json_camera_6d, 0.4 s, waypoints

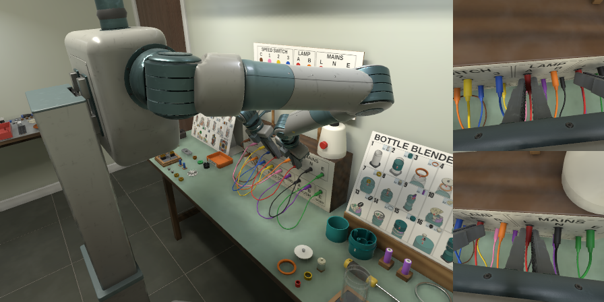R 285 54 1178, 33 52 79, 58 55 -60, 11. L 219 16 1264, 57 66 49, 55 14 -82, 11. Camera 1592, -7 -89 -45
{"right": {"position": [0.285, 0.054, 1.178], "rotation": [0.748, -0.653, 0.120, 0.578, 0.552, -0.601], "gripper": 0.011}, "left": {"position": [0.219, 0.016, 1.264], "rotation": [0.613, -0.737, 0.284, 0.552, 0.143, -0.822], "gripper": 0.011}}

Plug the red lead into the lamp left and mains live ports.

{"right": {"position": [0.295, 0.051, 1.183], "rotation": [0.744, -0.660, 0.108, 0.577, 0.552, -0.603], "gripper": 0.000}, "left": {"position": [0.226, 0.012, 1.269], "rotation": [0.605, -0.746, 0.278, 0.552, 0.141, -0.822], "gripper": 0.000}}
